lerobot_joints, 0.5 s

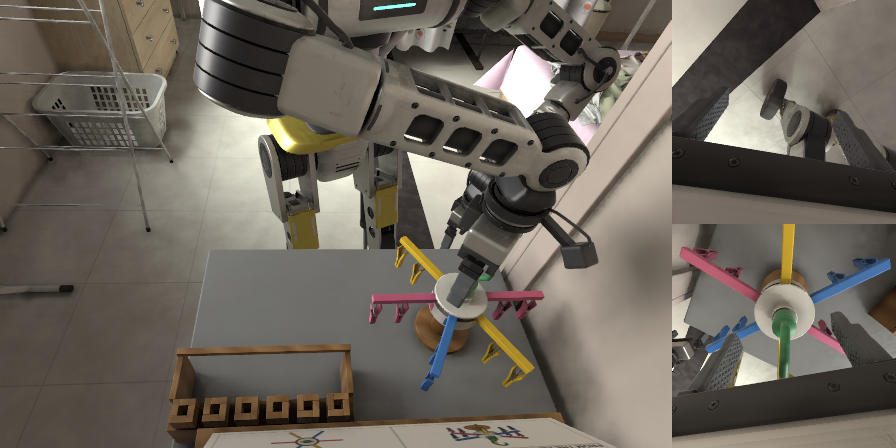R joints 104 16 -111 88 -75 74 43, 459 -35 969, 0 0 -100, 41 -91 0, 95. L joints 48 54 -118 108 -147 48 -81, 219 250 642, 0 0 -100, 26 -97 0, 110. Torso joints 435. Base. Camera 642 -372 1405, -57 34 -74, 43 90 7
{"right_j1.pos": 104.3, "right_j2.pos": 15.6, "right_j3.pos": -111.2, "right_j4.pos": 87.8, "right_j5.pos": -75.1, "right_j6.pos": 73.7, "right_j7.pos": 43.3, "right_grip.pos": 86, "left_j1.pos": 48.3, "left_j2.pos": 53.8, "left_j3.pos": -117.8, "left_j4.pos": 107.6, "left_j5.pos": -146.7, "left_j6.pos": 48.2, "left_j7.pos": -81.1, "left_grip.pos": 100, "t1.pos": 434.6, "forward.pos": 0.0, "left.pos": 0.0, "turn_left.pos": 0.0}

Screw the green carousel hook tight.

{"right_j1.pos": 111.7, "right_j2.pos": 18.9, "right_j3.pos": -106.1, "right_j4.pos": 89.6, "right_j5.pos": -69.4, "right_j6.pos": 81.8, "right_j7.pos": 42.1, "right_grip.pos": 100, "left_j1.pos": 48.3, "left_j2.pos": 53.8, "left_j3.pos": -117.8, "left_j4.pos": 107.6, "left_j5.pos": -146.7, "left_j6.pos": 48.2, "left_j7.pos": -81.1, "left_grip.pos": 100, "t1.pos": 434.5, "forward.pos": 0.0, "left.pos": 0.0, "turn_left.pos": 0.0}
